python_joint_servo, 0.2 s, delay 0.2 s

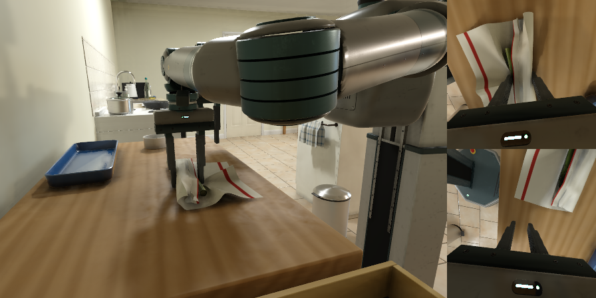R joints 86 30 -85 120 -91 94 -12, 497 -92 57, -1 0 -100, 98 20 -1, 34. L joints 79 34 -81 109 82 -96 -5, 565 144 13, -1 1 -100, 98 20 -1, 52. Torso joints 680. Base. Camera 539 742 235, -10 -96 -24, -99 11 -2
right.servo_j([1.507, 0.528, -1.485, 2.088, -1.591, 1.644, -0.214])
right.gripper.move(0.034)
left.servo_j([1.371, 0.600, -1.412, 1.902, 1.431, -1.672, -0.086])
left.gripper.move(0.052)
torso.move(0.680)
base.move(0.000, 0.000, 0.000)

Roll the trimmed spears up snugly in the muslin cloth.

left.servo_j([1.373, 0.598, -1.414, 1.895, 1.426, -1.673, -0.092])
left.gripper.move(0.044)
